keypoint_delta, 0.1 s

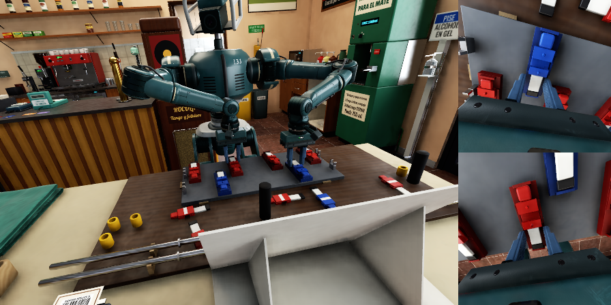R -14 383 748, 0 100 -1, -98 0 -17, 36. L 220 383 689, 0 100 0, -98 0 -18, 36. Base. Camera 438, -3 43 90, 100 7 0

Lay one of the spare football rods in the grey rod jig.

R498488497500500499500500497 L503487497500500501500500498 B500500500
